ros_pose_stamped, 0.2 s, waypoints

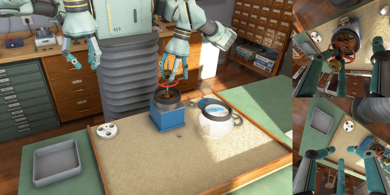R 498 -223 1137, 0 0 -100, -5 100 0, 36, tips 0 -26 147, 22 13 147, -22 13 147. L 453 73 1008, 7 -31 -95, -22 92 -32, 68, tips 0 91 143, 17 -7 149, -16 -7 149. Base. Camera 1120 -246 1393, -80 26 -55, 33 94 -3
right_pose: {position: {x: 0.4981, y: -0.2227, z: 1.1367}, orientation: {x: 0.027, y: -1.000, z: 0.000, w: 0.001}}
right_gripper: {position: 0.0357}
right_thumb: {thumb_x: 0.0000, thumb_y: -0.0262, thumb_z: 0.1467}
right_index: {index_x: 0.0223, index_y: 0.0127, index_z: 0.1466}
right_middle: {middle_x: -0.0223, middle_y: 0.0128, middle_z: 0.1466}
left_pose: {position: {x: 0.4533, y: 0.0730, z: 1.0075}, orientation: {x: -0.116, y: 0.980, z: -0.160, w: 0.018}}
left_gripper: {position: 0.0685}
left_thumb: {thumb_x: 0.0000, thumb_y: 0.0912, thumb_z: 0.1431}
left_index: {index_x: 0.0166, index_y: -0.0069, index_z: 0.1487}
left_middle: {middle_x: -0.0159, middle_y: -0.0074, middle_z: 0.1486}
base: {forward: 0.0000, left: 0.0000, turn_left: 0.000}

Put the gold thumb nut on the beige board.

right_pose: {position: {x: 0.4978, y: -0.2227, z: 1.1369}, orientation: {x: 0.027, y: -1.000, z: 0.000, w: 0.001}}
right_gripper: {position: 0.0360}
right_index: {index_x: 0.0227, index_y: 0.0128, index_z: 0.1467}
right_middle: {middle_x: -0.0226, middle_y: 0.0129, middle_z: 0.1467}
left_pose: {position: {x: 0.4542, y: 0.0699, z: 1.0088}, orientation: {x: -0.117, y: 0.990, z: -0.084, w: 0.008}}
left_gripper: {position: 0.0536}
left_index: {index_x: 0.0097, index_y: -0.0061, index_z: 0.1465}
left_middle: {middle_x: -0.0087, middle_y: -0.0051, middle_z: 0.1459}
base: {forward: 0.0002, left: -0.0001, turn_left: 0.000}
